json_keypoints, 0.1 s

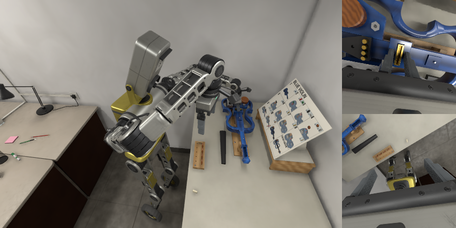R 397 -73 495, 0 0 -100, 0 -100 0, 110. L 453 517 110, 25 8 -97, 31 -95 0, 24. Base. Camera 524 -513 931, -40 63 -66, 88 47 -9
{"right": {"points": [397.1, -72.9, 614.9, 397.2, -7.9, 494.9, 397.1, -137.9, 494.9]}, "left": {"points": [423.2, 507.2, 226.2, 459.3, 495.9, 110.3, 445.9, 537.5, 110.3]}, "base": [0.0, 0.0, 0.000]}

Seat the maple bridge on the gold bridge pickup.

{"right": {"points": [397.3, -72.7, 614.7, 397.4, -7.7, 494.7, 397.3, -137.7, 494.7]}, "left": {"points": [423.1, 507.1, 233.2, 459.3, 495.9, 117.3, 445.9, 537.5, 117.3]}}
